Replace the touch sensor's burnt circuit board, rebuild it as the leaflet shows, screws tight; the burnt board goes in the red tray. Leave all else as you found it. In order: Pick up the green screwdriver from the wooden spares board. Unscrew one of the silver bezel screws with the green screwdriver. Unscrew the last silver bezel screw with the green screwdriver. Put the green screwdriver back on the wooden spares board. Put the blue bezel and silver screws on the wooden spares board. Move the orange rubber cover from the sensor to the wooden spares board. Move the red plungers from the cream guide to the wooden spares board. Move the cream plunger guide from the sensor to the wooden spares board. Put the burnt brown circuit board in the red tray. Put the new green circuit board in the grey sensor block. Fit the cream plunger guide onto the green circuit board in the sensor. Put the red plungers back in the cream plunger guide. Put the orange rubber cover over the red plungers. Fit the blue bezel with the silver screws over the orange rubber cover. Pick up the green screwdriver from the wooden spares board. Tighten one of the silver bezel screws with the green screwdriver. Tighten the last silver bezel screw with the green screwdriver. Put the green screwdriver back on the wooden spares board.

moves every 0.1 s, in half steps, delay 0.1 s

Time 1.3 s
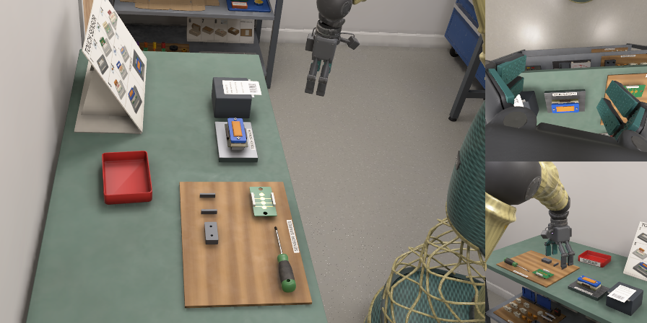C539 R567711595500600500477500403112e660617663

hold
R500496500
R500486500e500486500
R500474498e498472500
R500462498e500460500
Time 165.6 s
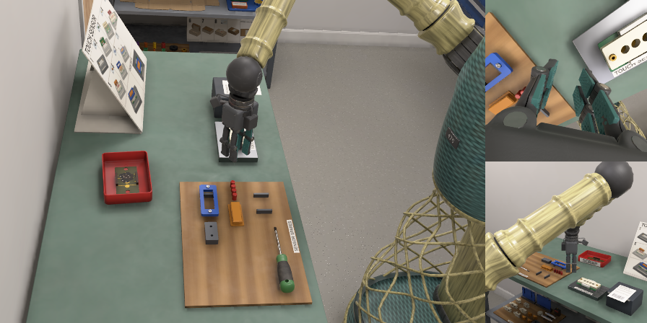C539 R515748556501600500581499558028e563625642

R496512408500576502500
R498514438498552502500
R500516470498526500500
R499512492498510500500
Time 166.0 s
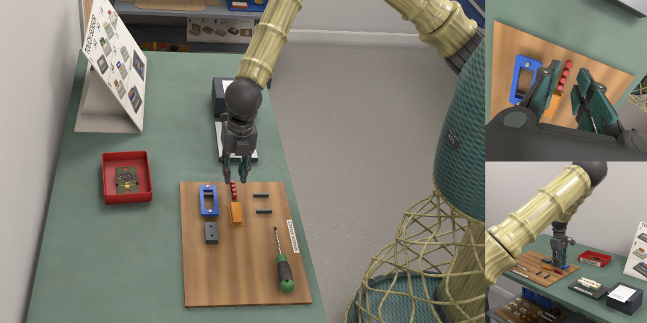C539 R515750539500600501599500516028e562622626

R500506500
hold
hold
hold
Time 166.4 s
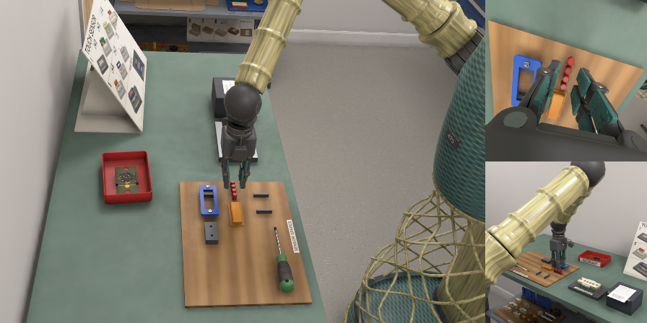C539 R515752538500600500599500511028e561623624

hold
R500508498
R502514498500498500500
R502522498
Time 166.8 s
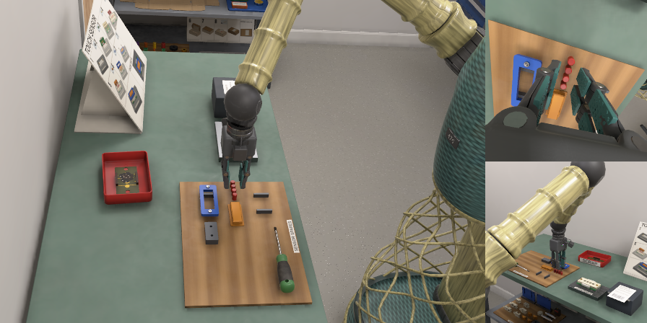C539 R515752538500600500599500512028e561623624

R502526500500498500500
R502522500
R502514500
hold
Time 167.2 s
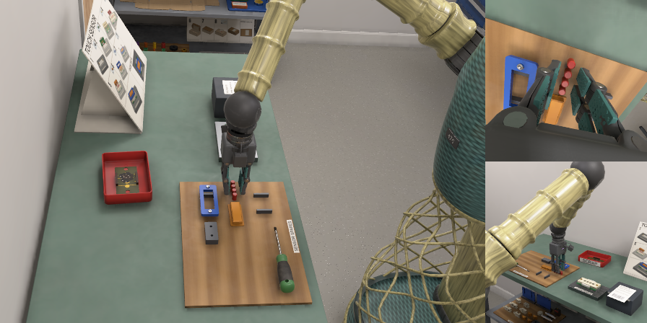C539 R515758538501600500599500513028e559626622

R500500500500500500472
hold
hold
hold
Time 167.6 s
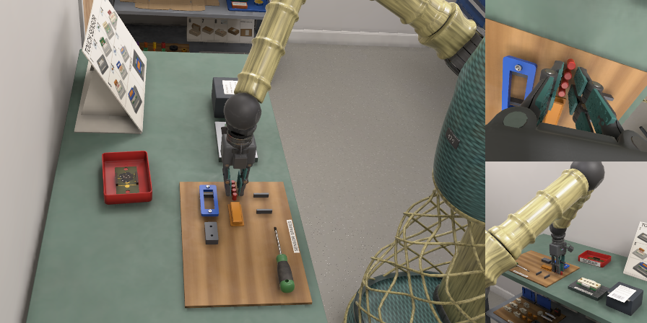C539 R515758538501600500599499513011e559626622

R500498500
R500488500
R500474502e507488511
R501454516e514478527
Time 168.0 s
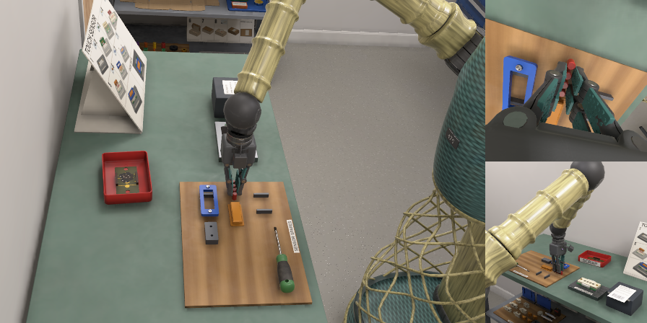C539 R515757538500600500599500513011e560624623

R504442536e523470546
R503452568e527474568
R503474598e528482586
R502488616500502500500e531488598
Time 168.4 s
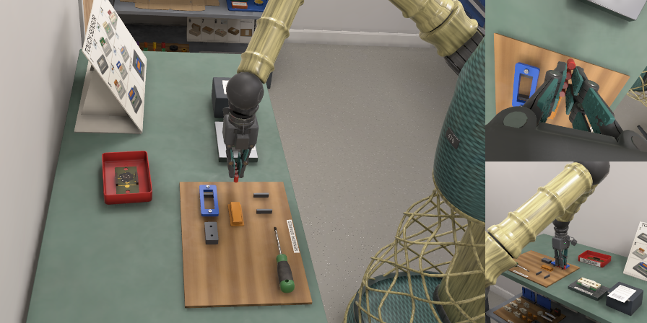C539 R515747546500600500599500513011e564619632

R503492625e535494601
R505492625e539496599
R506494621e540500595
R503500606502502498500e535506581
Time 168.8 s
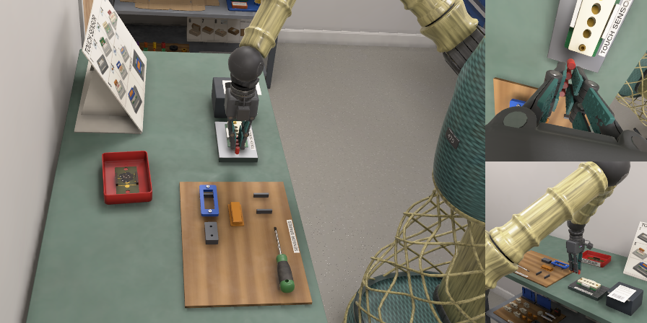C539 R516745573500600499599500512011e572618655

R502508588e528510564
R502514554e514508535
R500514524e503506512
R500510506e498502500
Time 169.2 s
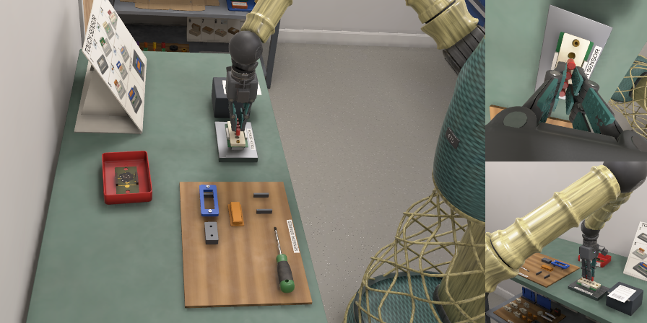C539 R516746592500600499599500511011e578620670

Re498502498
hold
hold
R500500498
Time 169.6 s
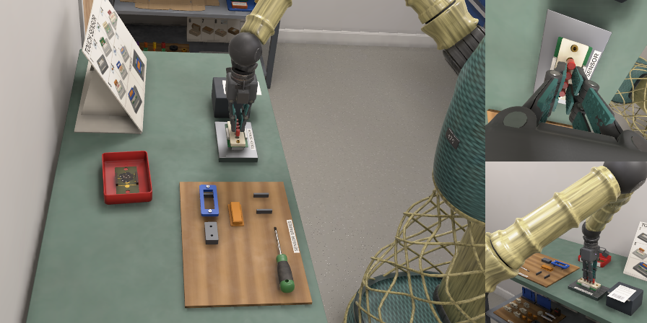C539 R516747593500600500599500511011e577620670

hold
hold
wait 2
R500502498
R500506498
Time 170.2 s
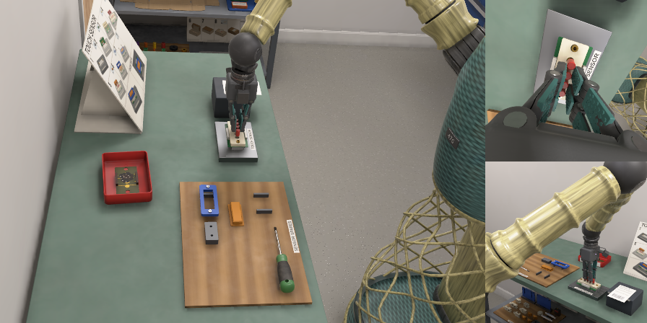C539 R516747593500600500599500511011e577620670

R500510498
R500512500
R502512500
hold
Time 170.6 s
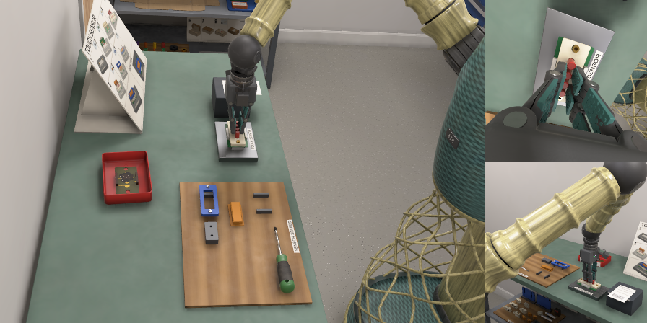C539 R516749593500600500599500511011e576621669

hold
hold
hold
hold
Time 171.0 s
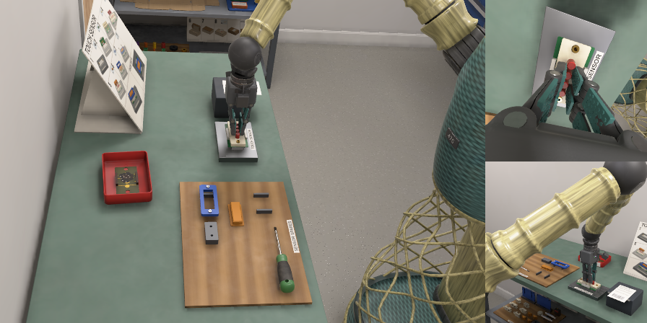C539 R516750593500600500599500511011e576621669

hold
R500506500
R500510498
R500508498
R500502500500500500517
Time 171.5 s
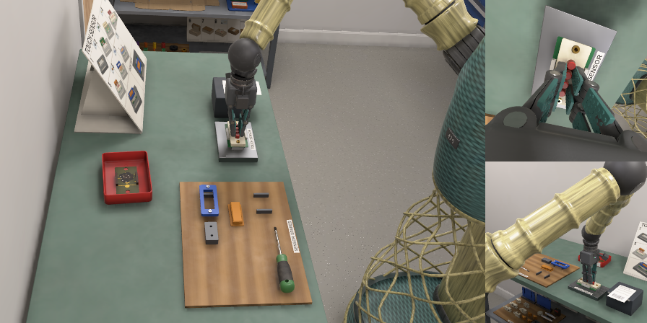C539 R516751593500600500599500511011e576622668

R500502500
hold
hold
R500496498
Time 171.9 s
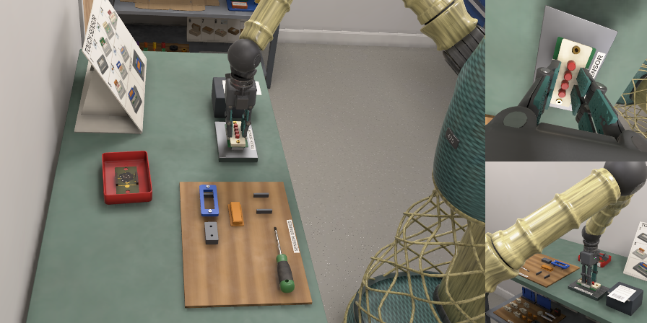C539 R516752593501600500599499511028e575622668

R500486496
R501474488500500502510
R501468460e497486480
R503470428e485486455
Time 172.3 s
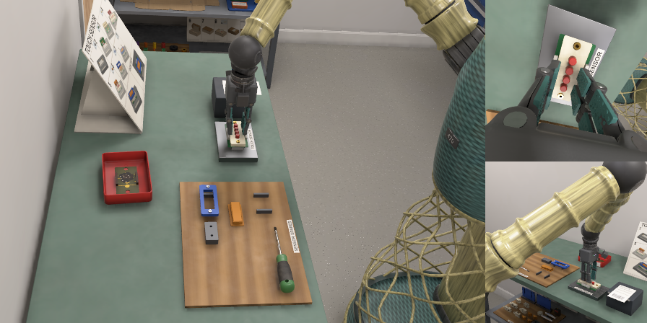C539 R516748591500600500599500511035e576620668

R501486400e471488426
R500502384e462496407
R500506378500498500500e461502401
R500508378e463506401
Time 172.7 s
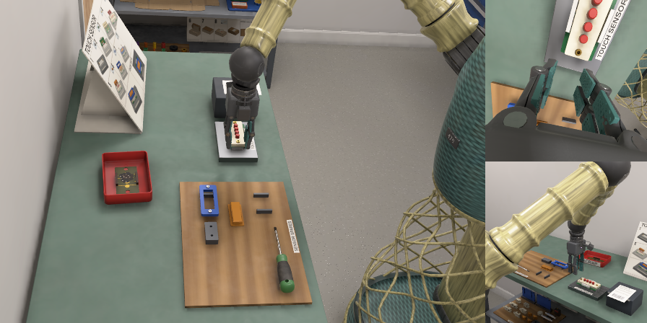C539 R516746565500600500599500512038e569618647

R501506376e467508399
R501508374e471512398
R501508374e475516398
R500510378e479518402
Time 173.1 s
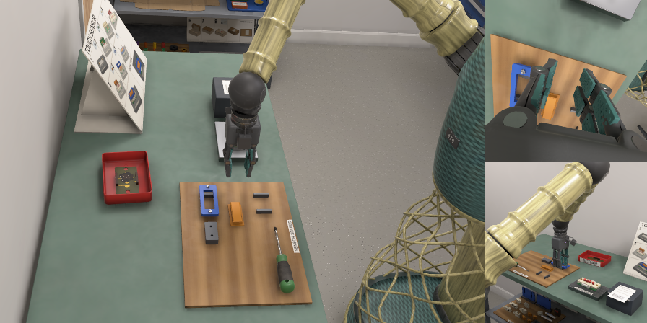C539 R517748537500600501599500512038e562621624

R501512394e482522413
R500518412e485524427
R500520446
R500516474
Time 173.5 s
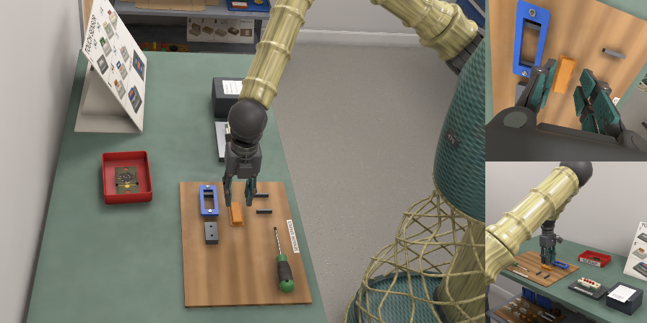C539 R518751519500600501599500512038e560624610

R498510494
R500504500
R500502500
hold
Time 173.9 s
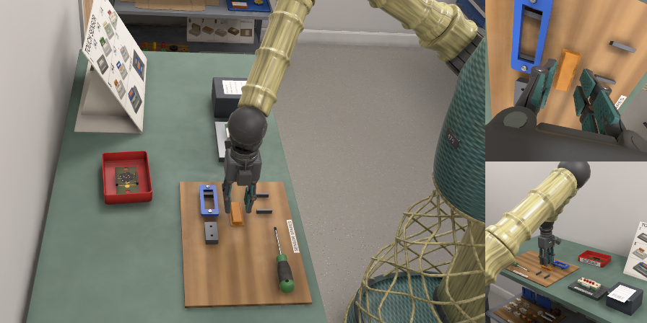C539 R517753517500600500599500512038e559626607

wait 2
R500506502
R500514502
R500522500
R500524500
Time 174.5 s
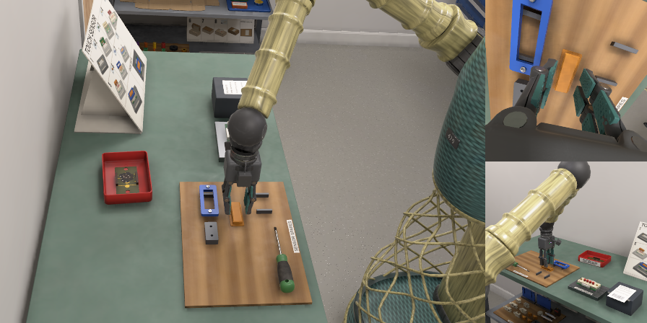C539 R517755517500600500599500512038e559627607

R500520500
R500512502
R500506502
R500502500500500500482
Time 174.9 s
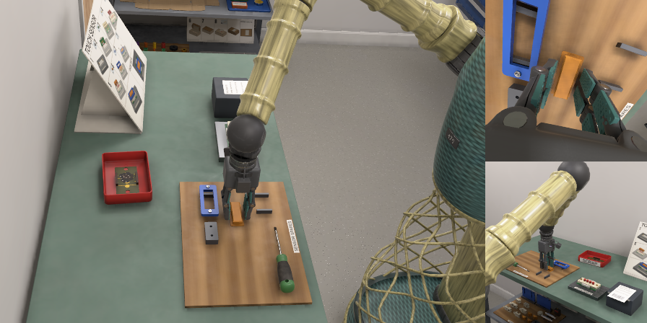C539 R517759518500600500599500512038e558629605

hold
hold
hold
R500498500
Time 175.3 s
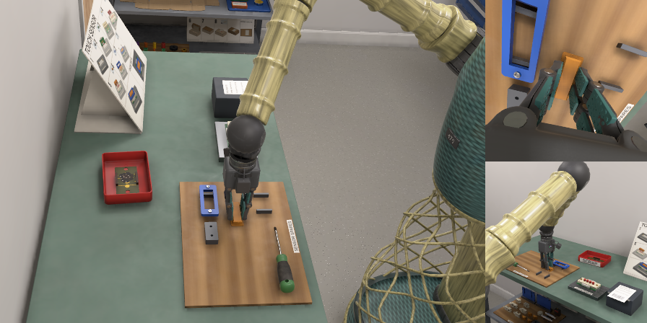C539 R517759517500600500599500512021e557629605

R500490500500500500497
R500478502
R501458512500500500496e510478525
R502442530500500500509e515470541
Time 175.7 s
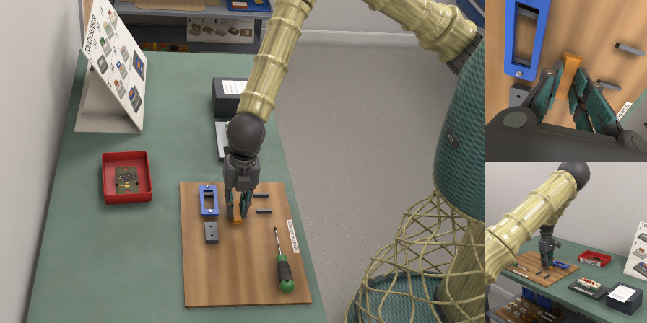C539 R517757518500600500599500512020e558628606

R500450560500500500510e518468563
R500468588e517474579
R499484606500500498490e518480589
R500490614e522484594
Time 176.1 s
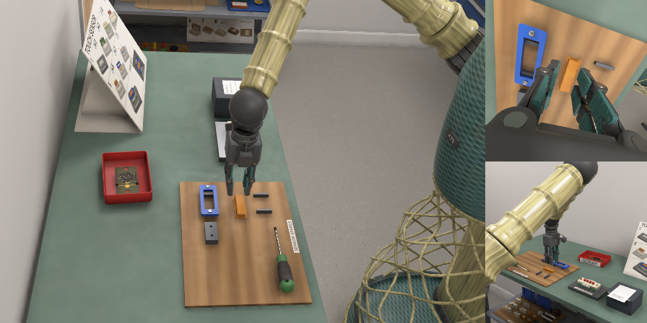C539 R517747533500600500599501512030e563620624

R502492614e523488596
R500490614e528490594
R500492618e532492594
R500492620e535496599
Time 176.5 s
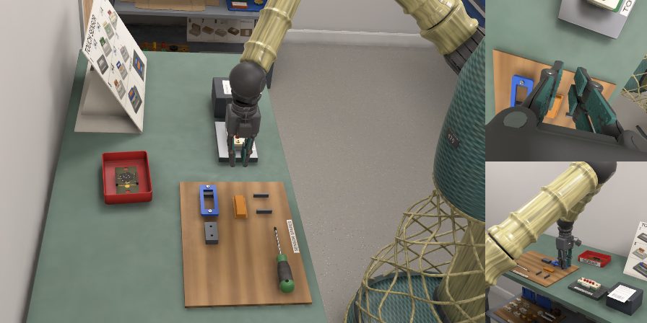C539 R516745559500600499599500512020e569618646

R500492618e536500595
R500492614e538502589
R501500596e533506574
R501508576e524508554
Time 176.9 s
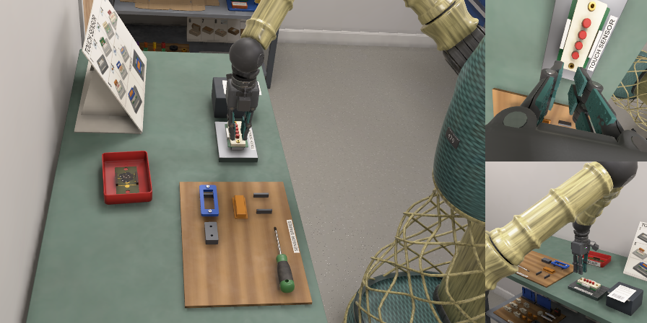C539 R516743584500600499599500512020e577618666

R499512544e510508529
R499512518
R500510504
hold
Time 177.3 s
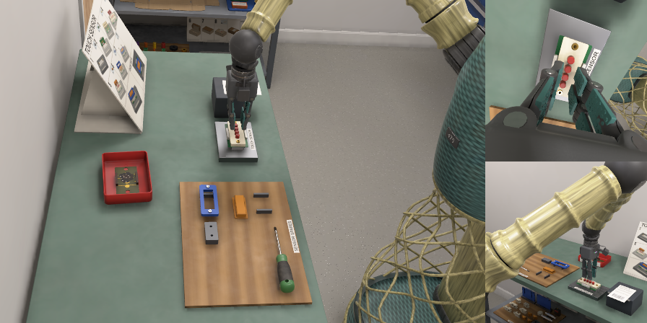C539 R516746593500600499599500512020e578620671

hold
hold
R501494486
R502490468500502500518
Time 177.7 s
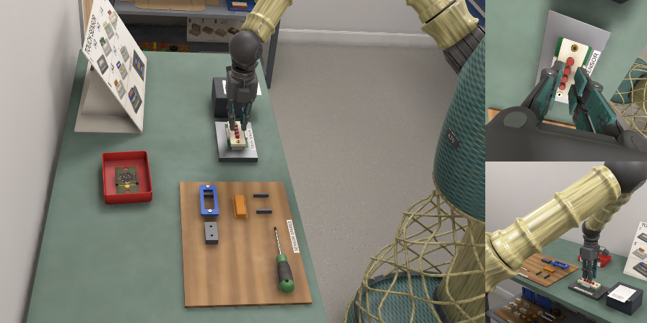C539 R516746592500600500599500512020e577619669

R502492436
R503498404e469494428
R504504382e462498411
R505508376e461500401
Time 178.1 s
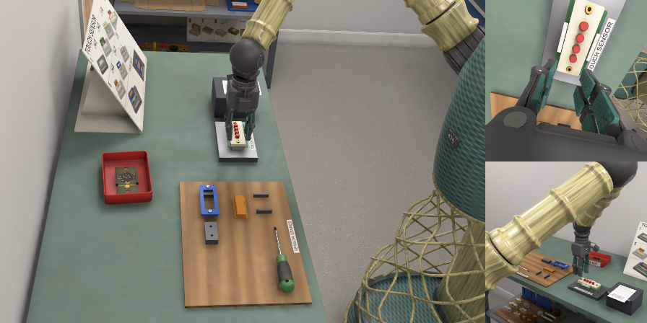C539 R517745573500600500599500511038e572618654

R505508376e463502399
R505510376e467506399
R505510376e471510400
R505510376e475514400
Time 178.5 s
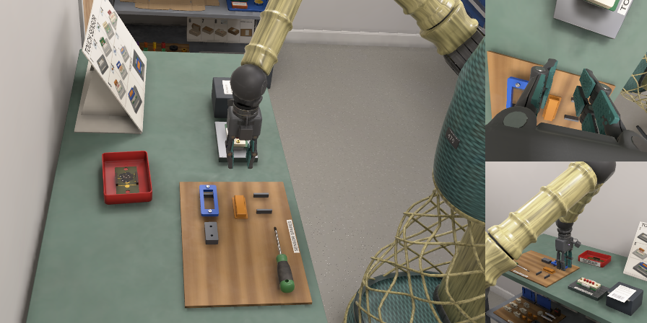C539 R518747549501600500599499511038e566618637

R504514388e476518406
R505520404e481520421
R502522442e487518449
R502518474e492514477
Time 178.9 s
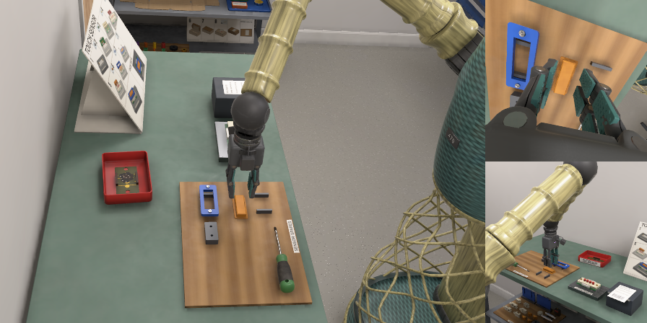C539 R519752525501600501599499511038e561623614

R500510494e496506496
R500504500e498502500
Re500500502
hold
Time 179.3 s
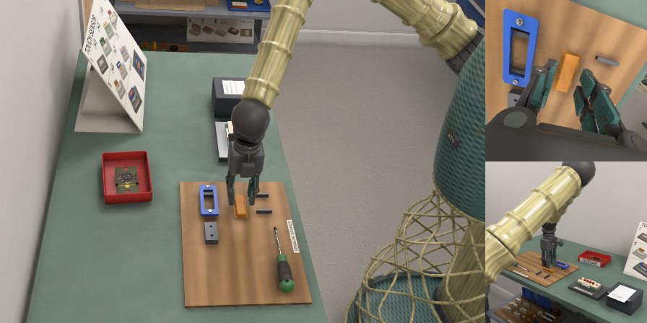C539 R520753524501600500599499511038e560624613

hold
hold
R500508498
R502516498
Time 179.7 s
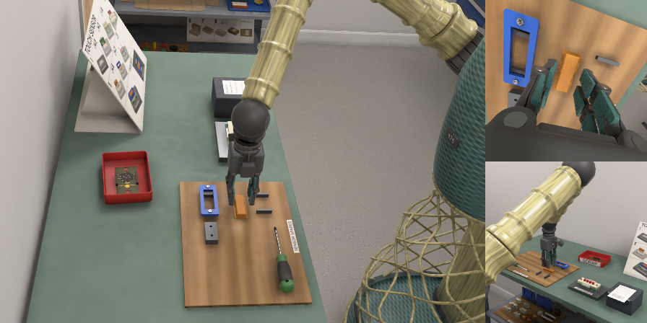C539 R520754524500600500599500511038e560624613

R502522498
R502522498500502500500
R502520500
R500514500
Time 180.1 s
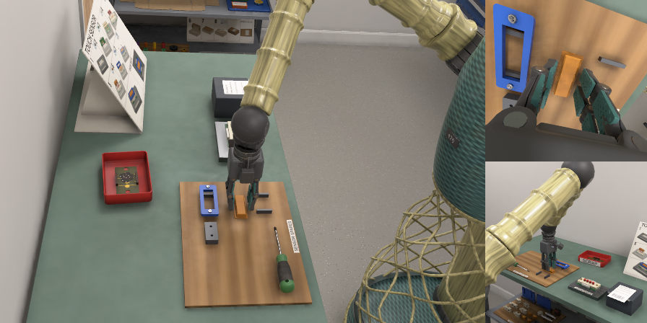C539 R520758524501600500599500511038e559626611

hold
R500502500500500502482
hold
hold
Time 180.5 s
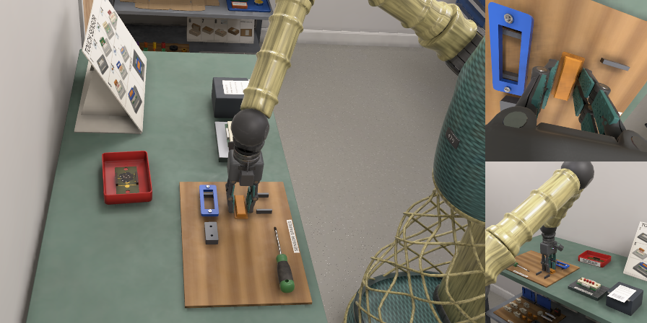C539 R520760524500600500599500511023e559626610

hold
R500498500
R500488500
R500476502e505492512
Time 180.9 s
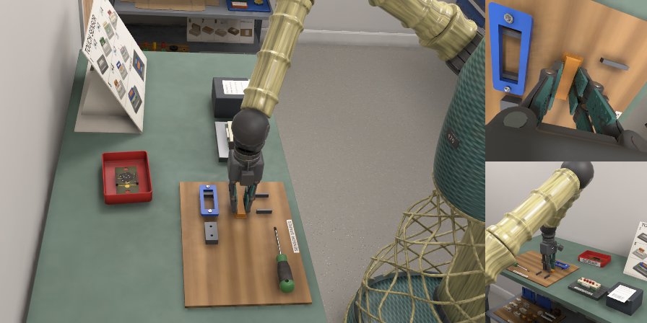C539 R520759524500600500599500511021e559626610

R501454516e512480529
R500440536e519468547
R499450568e521470568
R497472596e520480586
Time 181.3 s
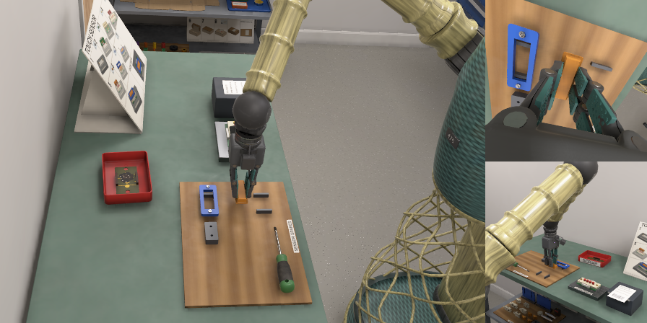C539 R519748533499600500599501511021e563620621

R494484616e521486598
R493488624502498498500e525490602
R497490624e529494602
R496490622e533496601
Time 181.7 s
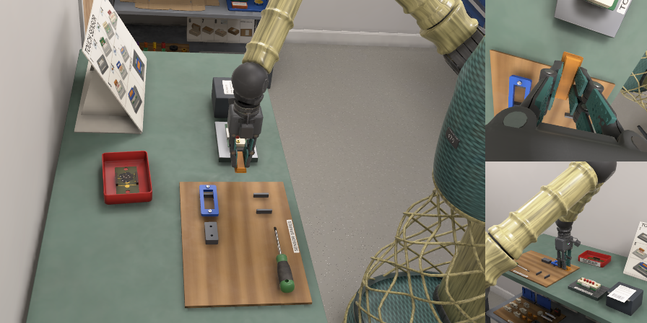C539 R518745559500600500599500511021e568617644

R496490622e537500599
R496492622e539502597
R496498610e536506585
R496504588
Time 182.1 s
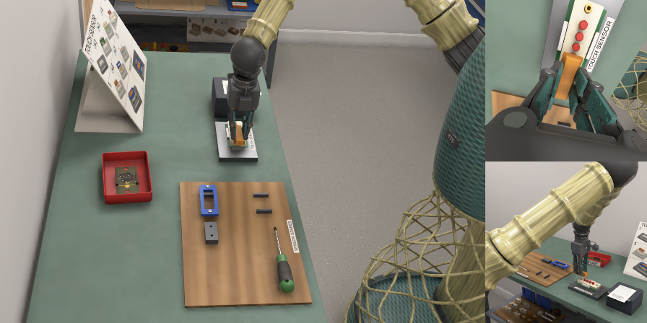C539 R516743582500600500599500511021e574618661

R498512554
R498514524
R499510508
hold
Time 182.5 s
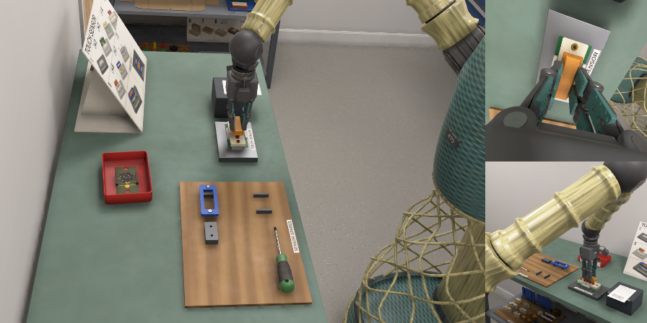C539 R516746593500600500599500511021e578619670

R500500498
R500500498
hold
hold
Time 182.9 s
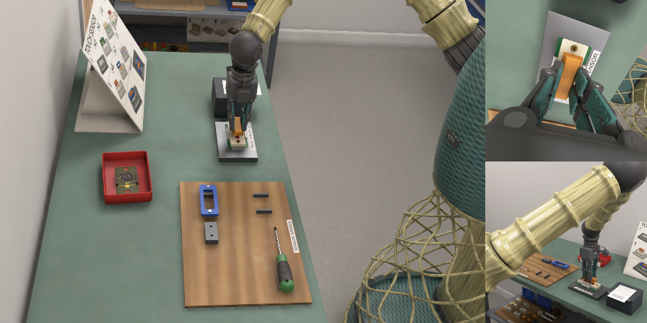C539 R516746593500600501599500511021e578619670

hold
R502500500
R502504500
R500510500
R500512500
R500510498
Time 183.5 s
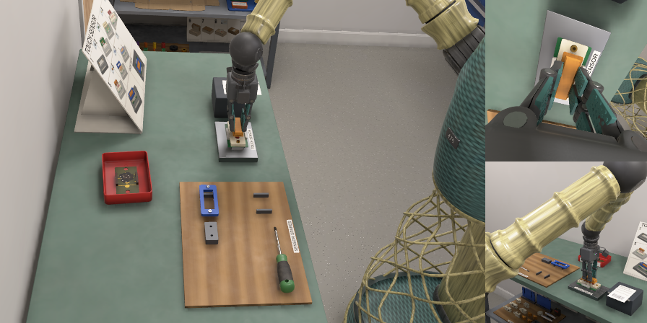C539 R516747593500600501599500511021e577620669

hold
hold
R500500500
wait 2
R502504498
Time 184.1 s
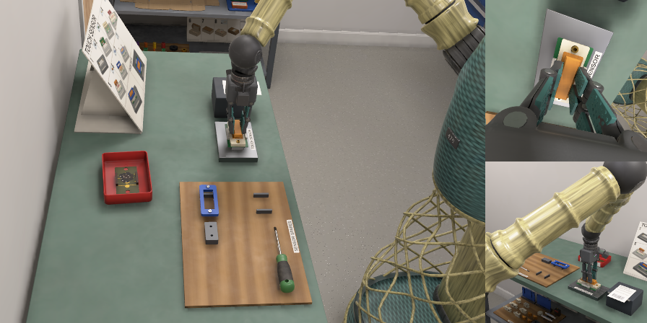C539 R516749593500600501599500511021e577620669

R502510498
hold
R500502500498500500516
hold
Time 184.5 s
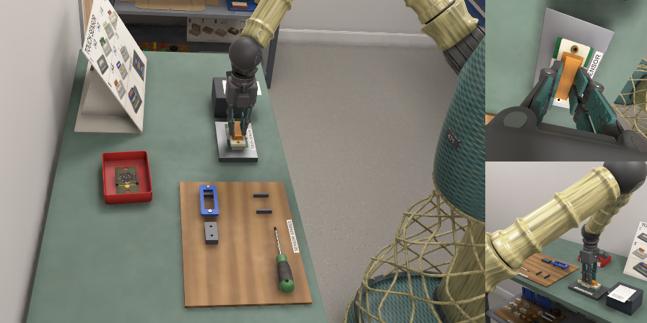C539 R516750593500600500599500511022e576621669

hold
hold
R500496498
R500486496
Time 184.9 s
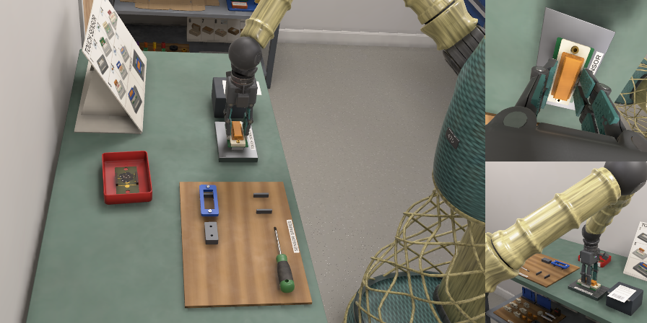C539 R516750593500600500599500511037e576621669

R499474490500500500521
R492468467e495490482
R484470439e483492459
R476486412e467498432
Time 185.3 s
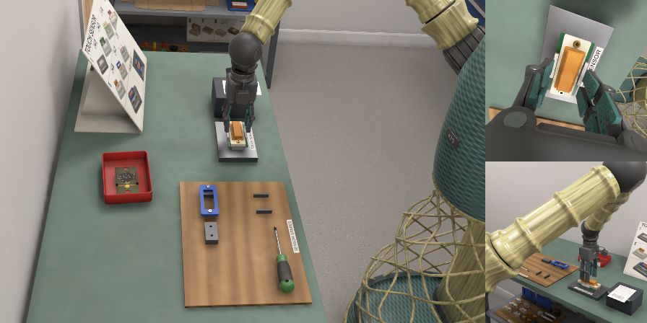C539 R515745588500600499599500511059e575619665

R473502394502500500500e456506413
R472508386
R472508384
R470508384
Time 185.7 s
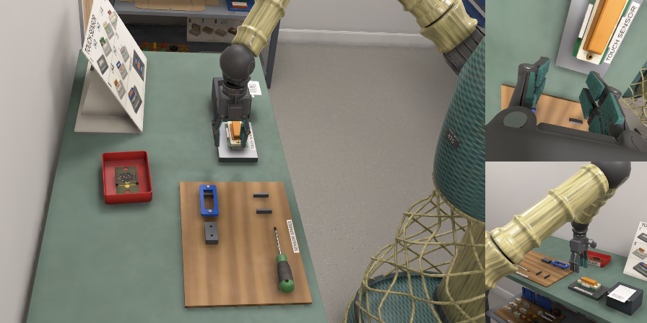C539 R510745568501600501599499511058e568620649

R470508384e462524407
R472510386e466530411
R472510388e470532408
R475514402
